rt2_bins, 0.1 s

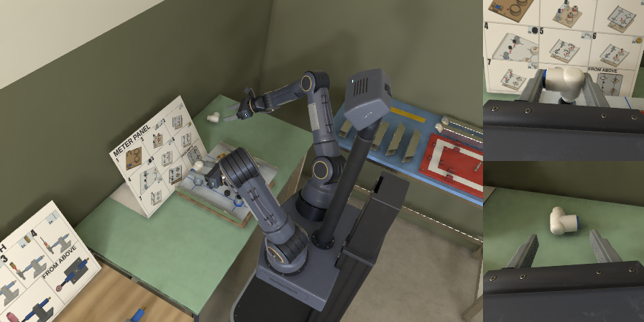R 624 -399 57, 79 26 -55, 31 -95 0, 78. L 500 63 150, 97 0 -24, 0 -100 0, 56. Base. Camera -79 997 1296, 28 -65 -70, -87 -48 10

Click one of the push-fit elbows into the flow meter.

0 128 128 128 128 128 128 74 128 128 127 128 128 128 149 128 128 128
